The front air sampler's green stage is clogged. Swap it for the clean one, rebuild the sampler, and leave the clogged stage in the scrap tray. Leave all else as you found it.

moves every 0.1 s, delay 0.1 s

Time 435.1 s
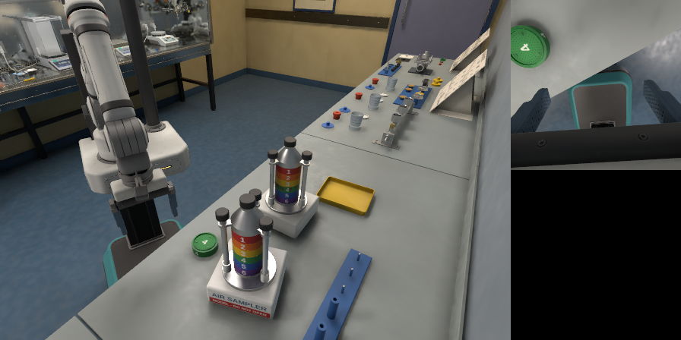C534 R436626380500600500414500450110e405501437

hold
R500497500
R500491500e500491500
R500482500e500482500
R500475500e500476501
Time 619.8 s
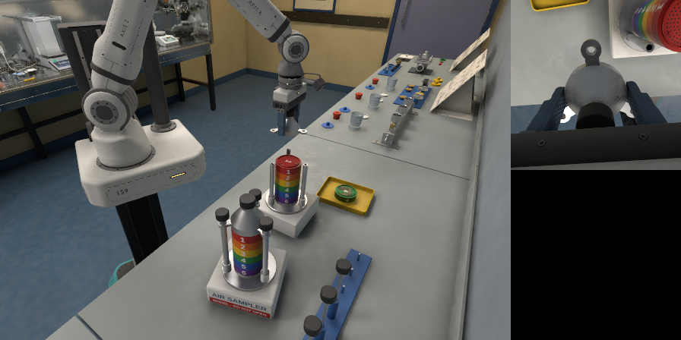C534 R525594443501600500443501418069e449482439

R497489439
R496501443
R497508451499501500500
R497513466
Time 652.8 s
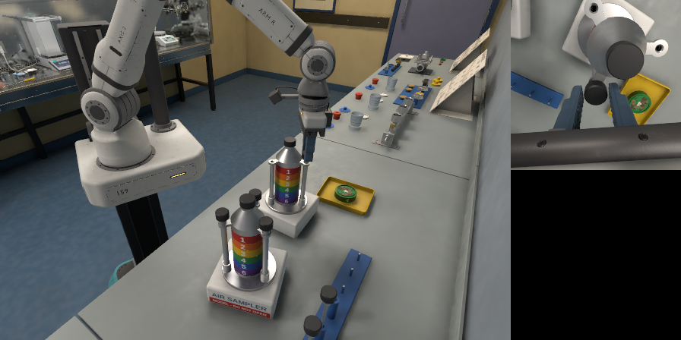C534 R534597408500600500502500600030e458487426

R499495500500473500500
R500492500500450500500
R500491500500438500500
R500493500500436500500
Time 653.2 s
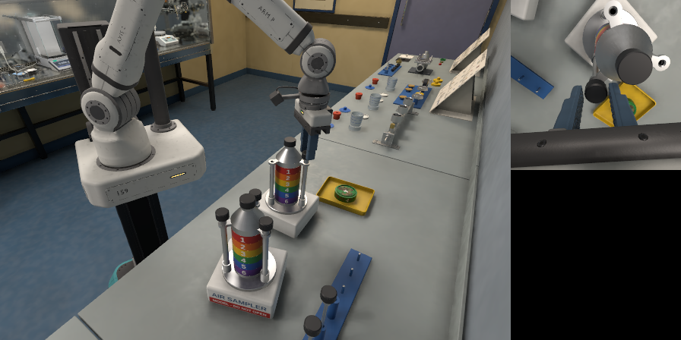C534 R534595408500600500457500590030e457487426

R500496500500436500500
R499499500500436500500
R500500500501436500500
R500500500501436500500
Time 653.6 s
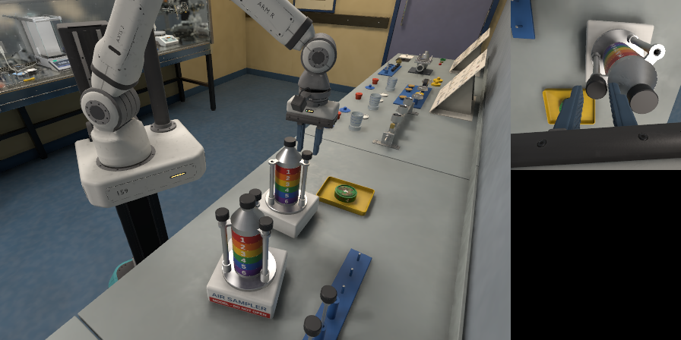C534 R534593408500600500403500523030e456486426

R500500500500435500500
R499500500500435500500
R500500501500436500500
R500500500500436500500
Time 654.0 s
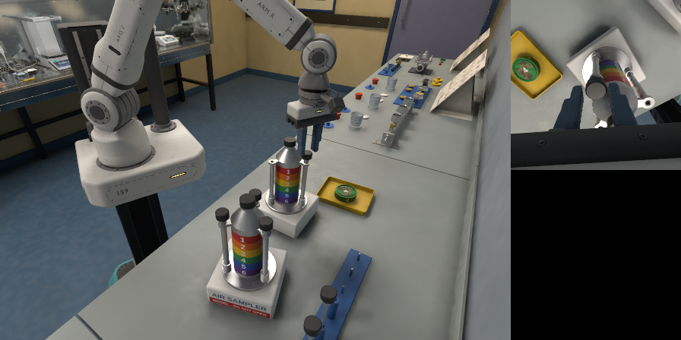C534 R534593408500600500421500438030e456486426

R500500500500436500500
R500500500500436500500
R500500500501436500500
R500500500501435500500
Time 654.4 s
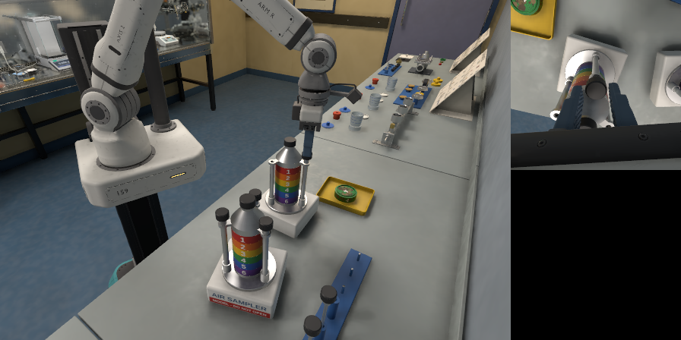C534 R534593408500600500499500400030e456486426

R500499500500435500500
R500499500500436499500
R500500500500436499500
R500500500500436500500
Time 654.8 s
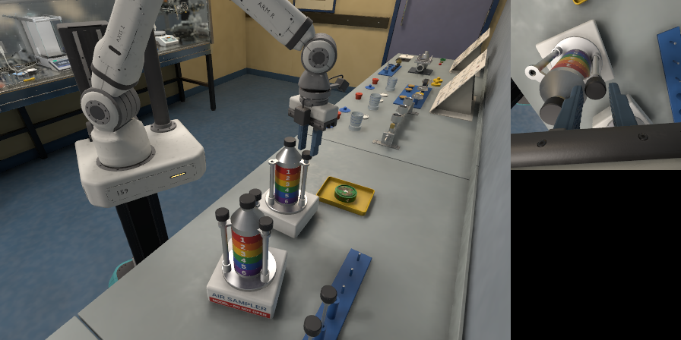C534 R534593409500600500578500437030e456486426

R500500500500435500500
R500500500500436500500
R499503500500436499500
R499506500500436499500
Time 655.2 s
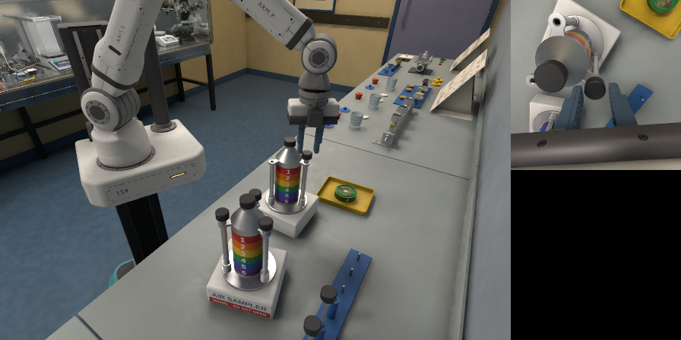C534 R534593408500600500598500522030e456486426

R500508500500435500500
R500508500500441500500
R501506500500463500500
R500502500
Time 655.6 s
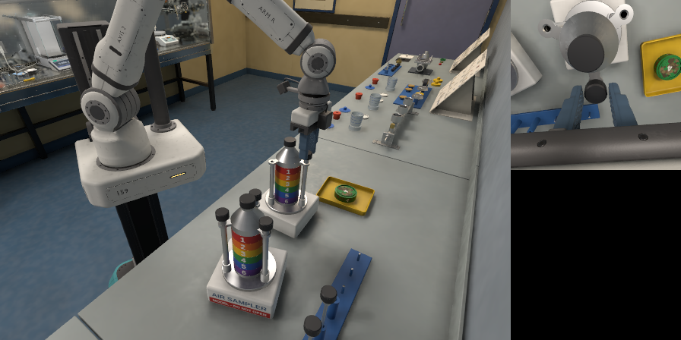C534 R534597409500600500549500587030e458487426

R500499500500498500500
hold
R500500500500500500492
R500500500
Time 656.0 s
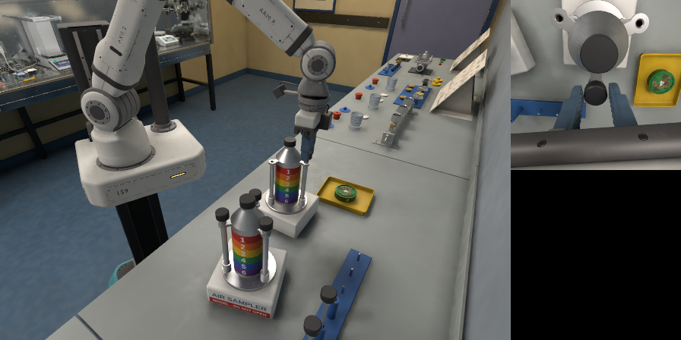C534 R534597408500600500544500590030e458487426

hold
hold
hold
R500500500500516500495
R500500500500540500500
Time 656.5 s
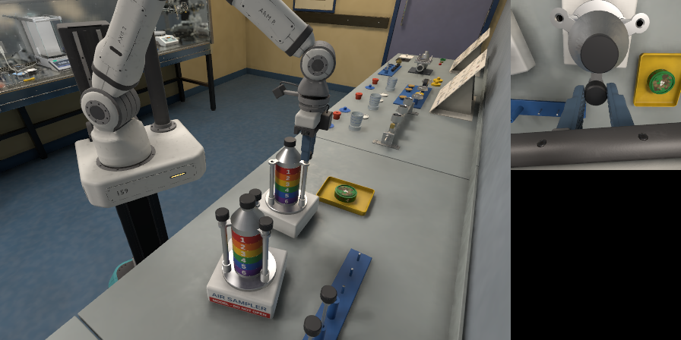C534 R534597408500600500545500589025e458487426

R500500500500558500500
R500500500500563500500
R500500500500564500500
R500500500500564500500
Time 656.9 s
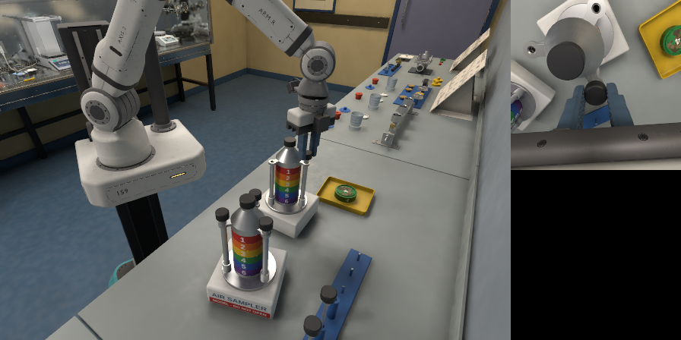C534 R534597408500600500595500531025e458487426

R500500500500565500500
R500500500500565500500
R501500500500564500500
R501500500500564501500
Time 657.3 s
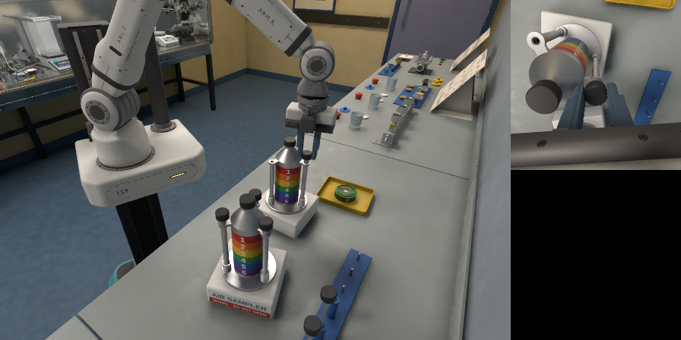C534 R533597408500600500583500445025e458487426

R501500500500564501500
R501500500500565500500
R501500500500565500500
R501500500500564500500
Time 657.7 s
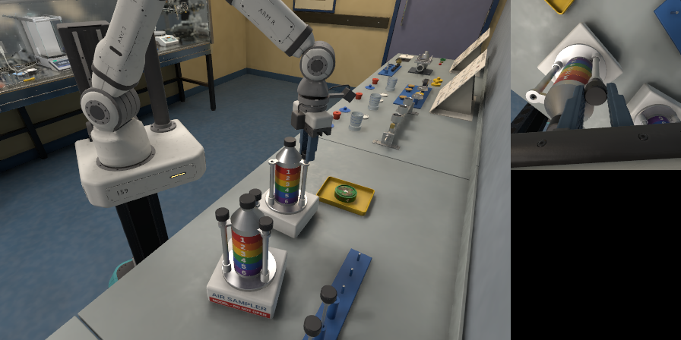C534 R533597408500600500509500400025e458487426

R501500500500564500500
R501500500500564500500
R501500500500565500500
R501500500500565500500
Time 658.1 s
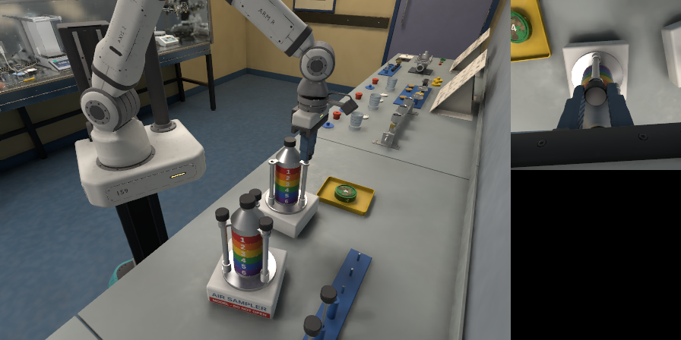C534 R533597409500600500428500431025e458487426

R501500500500564500500
R501500500500564501500
R500500500500564501500
R500500500500565501500
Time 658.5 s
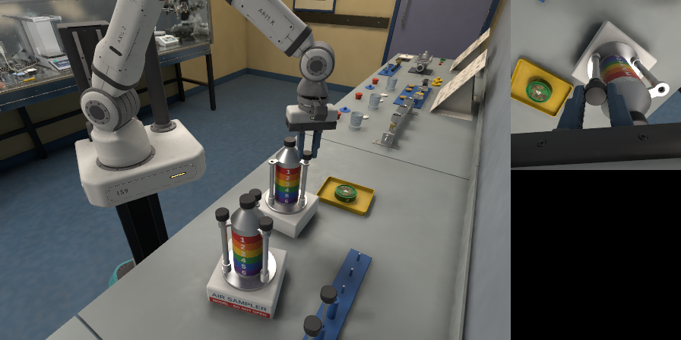C534 R534597409500600500401500514025e458487426

R500500500500565500500
R500500500500564500500
R500500500500564500500
R500500500500564501500
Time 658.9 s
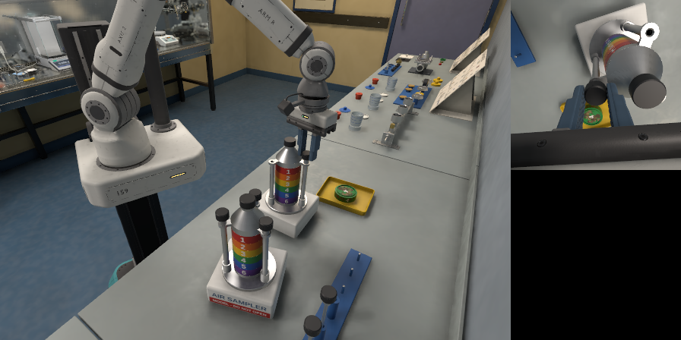C534 R534597409500600500449500586025e458487426

R500500500500549501500
R500499500500525500500
hold
hold
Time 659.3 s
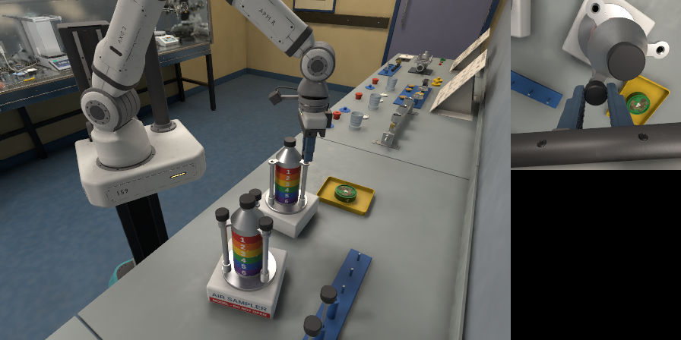C534 R534597408500600500502500600025e458487426

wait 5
R500498500500500500514
R500498500500500500505
hold
hold
